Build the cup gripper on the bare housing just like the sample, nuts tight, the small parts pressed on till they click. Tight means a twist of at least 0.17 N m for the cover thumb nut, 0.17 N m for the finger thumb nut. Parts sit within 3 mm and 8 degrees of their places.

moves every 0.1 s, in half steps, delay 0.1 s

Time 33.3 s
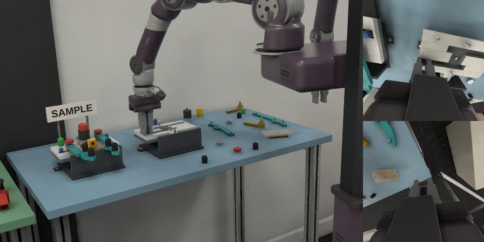C516 R613607651500600500597500524022e621484631 L461620620500600500587500550012e494507593

L503512500
L500500500
hold
hold
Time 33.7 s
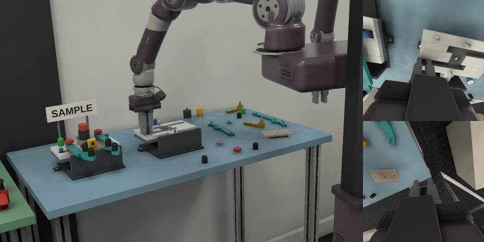C516 R613608651500600500597500524022e621484631 L461620620500600500587500550012e494507593

hold
hold
hold
L501498499
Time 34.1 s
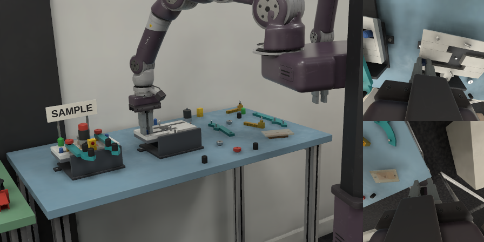C516 R613607651500600500597500524022e621484631 L461620620500600500587500550012e494507593

hold
hold
hold
hold
hold
